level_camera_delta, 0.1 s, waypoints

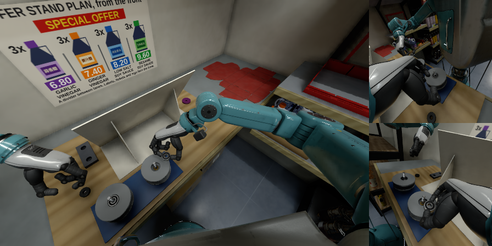R -66 412 206, -14 88 -45, -96 0 29, 16, tips 17 21 106, 18 61 108, 7 44 67. L -294 366 91, 14 88 -45, -96 0 -29, 18, tips 17 -23 107, 17 -70 108, 6 -43 74. Base. Camera 526, 0 75 66, 100 0 0

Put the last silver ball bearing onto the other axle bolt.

R471494487500500500497t500501499i501496499m500500500 L500500500500500500501t499501500i500499500m500500500 B500499501
